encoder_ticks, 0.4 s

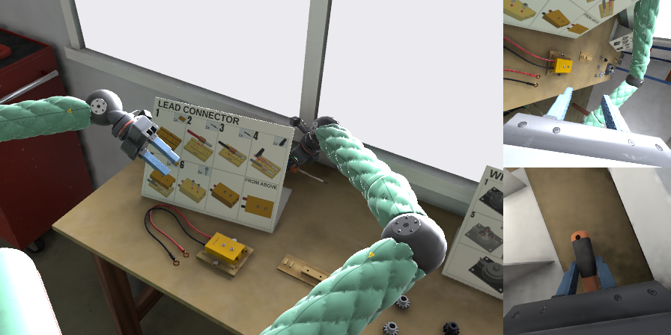R joints -61 135 52 82 138 -54 129, 938 -309 909, 21 50 -84, 93 -38 1, 32. L joints 111 42 -91 112 -32 50 44, 632 -50 1112, -22 -82 -53, -13 -51 85, 54. Torso joints 455. Base. Camera -182 -423 1858, 74 15 -65, 21 -98 1
1359,3580,2641,2978,3617,1433,3513,32,3314,2526,1016,3317,1678,2622,2543,54,455,0,0,2048

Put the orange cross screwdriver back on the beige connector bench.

1332,3601,2640,2970,3618,1463,3511,22,3314,2526,1016,3318,1678,2621,2544,54,455,0,0,2048
